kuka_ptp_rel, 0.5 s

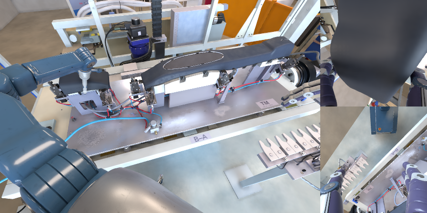R joints 161 0 86 0 -74 -90, 547 -226 455, 0 0 -100, 0 100 0, 126, tips 0 -75 146, 12 74 147, -12 74 147. L joints 166 81 88 -120 -75 57, 456 730 240, 5 63 -78, -66 -57 -50, 126, tips 0 83 140, 12 -87 139, -12 -86 139. Torso joints 843. Camera 147 36 749, 54 31 -78, 49 -87 -1

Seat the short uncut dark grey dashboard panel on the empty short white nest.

R: PTP_REL {A1 0.00, A2 0.26, A3 0.07, A4 -0.18, A5 0.07, A6 -0.04}
L: PTP_REL {A1 0.13, A2 -0.99, A3 1.34, A4 0.24, A5 -1.20, A6 1.16}
L: SET_thumb({thumb_x 0.0, thumb_y 21.0, thumb_z -14.4})
L: SET_index({index_x 0.0, index_y -19.4, index_z -11.4})
L: SET_middle({middle_x 0.0, middle_y -17.2, middle_z -10.3})
